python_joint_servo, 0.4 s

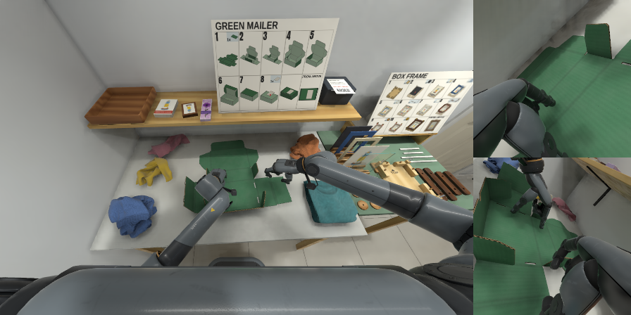R joints 20 67 -49 113 82 -34 -31, 481 -179 84, 2 12 -99, 46 88 12, 26, tips 17 17 108, 27 75 109, 6 44 75, -13 41 67. L joints -5 12 -39 102 -17 -60 39, 476 72 32, 1 0 -100, -100 10 -1, 62, tips 17 8 123, 28 -96 126, 6 -44 75, -13 -40 67. Torso joints 768. Base. Head 0 53. Camera 125 1 715, 60 0 -80, 0 -100 0
right.servo_j([0.349, 1.169, -0.855, 1.965, 1.440, -0.594, -0.534])
right.gripper.move(0.026)
right.move_thumb(0.017, 0.017, 0.108)
right.move_index(0.027, 0.075, 0.109)
right.move_middle(0.006, 0.044, 0.075)
right.move_ring(-0.013, 0.041, 0.067)
left.servo_j([-0.084, 0.210, -0.684, 1.786, -0.295, -1.054, 0.688])
left.gripper.move(0.062)
left.move_thumb(0.017, 0.008, 0.123)
left.move_index(0.028, -0.096, 0.126)
left.move_middle(0.006, -0.044, 0.075)
left.move_ring(-0.013, -0.040, 0.067)
torso.move(0.768)
base.move(0.000, 0.000, 0.000)
head.move(0.000, 0.926)

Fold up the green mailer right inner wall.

right.servo_j([0.304, 1.086, -0.818, 1.706, 1.739, -0.657, -1.008])
right.gripper.move(0.019)
right.move_thumb(0.017, 0.021, 0.108)
right.move_index(0.026, 0.069, 0.109)
right.move_ring(-0.013, 0.041, 0.066)
left.servo_j([-0.084, 0.205, -0.682, 1.705, -0.310, -0.973, 0.714])
left.move_thumb(0.016, 0.009, 0.123)
left.move_index(0.028, -0.101, 0.125)
left.move_middle(0.006, -0.043, 0.075)
left.move_ring(-0.013, -0.040, 0.066)
base.move(0.000, 0.000, 0.001)
